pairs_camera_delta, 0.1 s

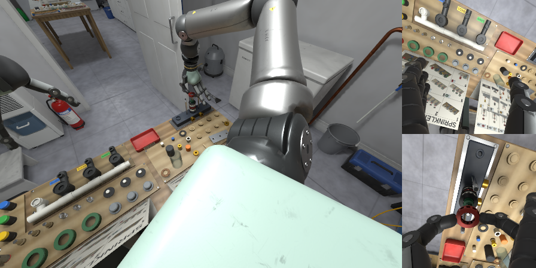R -47 -203 767, -2 61 79, 84 44 -32, 31, tips 0 -27 129, 23 91 139, 0 22 130, -23 91 139. L -388 -38 357, 0 62 79, 54 -66 52, 126, tips 0 76 145, 23 -74 147, 0 -74 147, -23 -74 147. Camera 622, 0 -62 -79

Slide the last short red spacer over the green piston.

R: position x=+1 y=+6 z=+7 grip=-15 thumb thumb_x=+0 thumb_y=+3 thumb_z=-1 index index_x=+0 index_y=+0 index_z=+0 middle middle_x=+0 middle_y=-4 middle_z=-2 ring ring_x=+0 ring_y=+1 ring_z=+0 | L: position x=+0 y=+0 z=+0 rotation rx=+0.1 ry=+0.0 rz=+0.0
